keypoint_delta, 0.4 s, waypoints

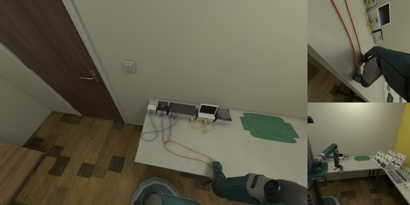R 446 878 50, 45 88 -13, 26 0 96, 1, tips 18 34 106, 19 57 107, 7 44 65. Base. Head 100 54. Camera 878, 0 81 59, 100 0 0

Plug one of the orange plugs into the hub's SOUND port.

R499487501502500504499500496t501504497i501496498m500501498 B500500500
